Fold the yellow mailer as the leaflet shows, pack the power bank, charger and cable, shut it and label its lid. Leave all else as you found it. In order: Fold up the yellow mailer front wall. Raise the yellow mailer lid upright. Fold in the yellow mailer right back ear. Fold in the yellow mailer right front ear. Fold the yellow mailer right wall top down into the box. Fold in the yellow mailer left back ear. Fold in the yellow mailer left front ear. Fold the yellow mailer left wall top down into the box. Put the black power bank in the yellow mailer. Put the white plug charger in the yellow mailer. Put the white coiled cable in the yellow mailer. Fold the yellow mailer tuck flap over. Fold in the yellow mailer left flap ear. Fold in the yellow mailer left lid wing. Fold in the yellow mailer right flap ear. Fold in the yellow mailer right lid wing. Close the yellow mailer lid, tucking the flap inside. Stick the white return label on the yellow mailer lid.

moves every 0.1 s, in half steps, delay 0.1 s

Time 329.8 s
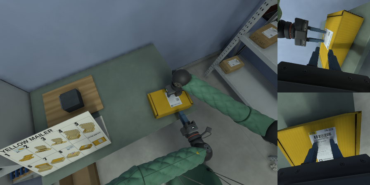C567 R548692326499600501595501532036e656656263 L554683296469524592507597477026e469613203

R508510486
R504512495
R503510499
hold
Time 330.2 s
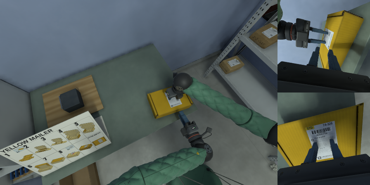C567 R549693323499600502595500532036e658657261 L555683295469524592507597477026e469613203

hold
R503496499
R504488495
R508486482e495504491
R512492468
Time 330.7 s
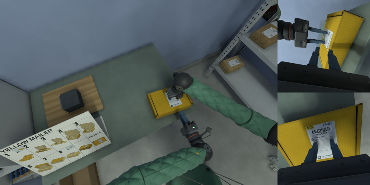C567 R549692323499600501595501532036e658657262 L555683296469524592507597477026e469613203

R511502472
R507508485
R503512497
R503510499498500499500
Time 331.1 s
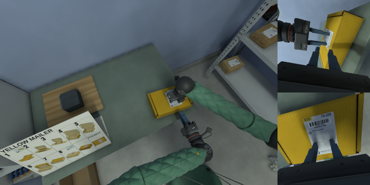C567 R551693318499600502595501532036e660659258 L555682295469524592507597477026e469613203

hold
R503506499
R503498499
R505488494
